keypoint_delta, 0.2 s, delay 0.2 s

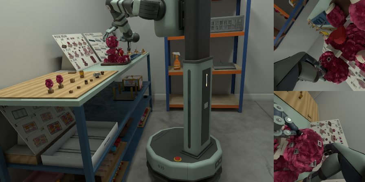R -227 54 1733, -12 98 17, -84 -1 -55, 81, tips 12 -10 103, 24 81 106, 4 89 105, -11 90 102. L -158 50 1656, -96 -1 29, -29 0 -96, 0, tips 12 -33 103, 14 -44 104, 5 -37 58, -8 -35 51. Base. Camera 1026, -2 28 96, 100 7 0

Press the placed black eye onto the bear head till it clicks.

R496504500497499499506501502t500501500i500491502m500500500r500500500 L504499498498500494501500503t501498499i500503499m500500500r500500500 B500500500
